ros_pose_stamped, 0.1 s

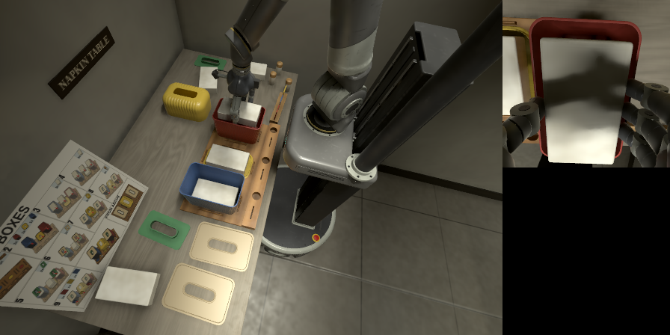R 369 -65 162, 0 0 -100, 0 -100 0, 86, tips 0 -58 176, 30 50 178, 0 51 178, -30 50 178. Base. Camera 204 553 836, 7 -48 -88, -96 -26 7
pose: {position: {x: 0.3689, y: -0.0645, z: 0.1617}, orientation: {x: -1.000, y: 0.000, z: -0.002, w: 0.001}}
gripper: {position: 0.0855}
thumb: {thumb_x: 0.0000, thumb_y: -0.0582, thumb_z: 0.1761}
index: {index_x: 0.0303, index_y: 0.0503, index_z: 0.1778}
middle: {middle_x: 0.0000, middle_y: 0.0506, middle_z: 0.1784}
ring: {ring_x: -0.0303, ring_y: 0.0505, ring_z: 0.1778}
base: {forward: 0.0000, left: 0.0000, turn_left: 0.000}

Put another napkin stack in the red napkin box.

pose: {position: {x: 0.3687, y: -0.0647, z: 0.1608}, orientation: {x: -1.000, y: -0.001, z: -0.001, w: 0.000}}
gripper: {position: 0.0707}
thumb: {thumb_x: 0.0000, thumb_y: -0.0522, thumb_z: 0.1756}
index: {index_x: 0.0303, index_y: 0.0468, index_z: 0.1778}
middle: {middle_x: 0.0000, middle_y: 0.0476, middle_z: 0.1779}
ring: {ring_x: -0.0303, ring_y: 0.0470, ring_z: 0.1778}
base: {forward: 0.0000, left: 0.0001, turn_left: 0.000}
